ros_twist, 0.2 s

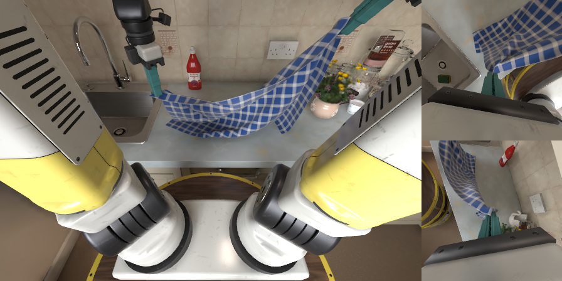R 430 -331 1307, 47 27 -84, 88 -9 47, 2. L 426 168 1138, 9 0 -100, -80 -60 -7, 3. Head 0 45. Camera -56 -1 1404, 71 0 -71, 0 -100 0

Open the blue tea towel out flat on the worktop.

right_twist: {linear: {x: -0.104, y: -0.033, z: 0.059}, angular: {x: -0.15, y: 0.15, z: -0.01}}
right_gripper: {position: 0.000}
left_twist: {linear: {x: -0.101, y: 0.045, z: 0.194}, angular: {x: 0.00, y: -0.11, z: -0.15}}
left_gripper: {position: 0.000}
head: {pan: 0.00, tilt: 0.00}
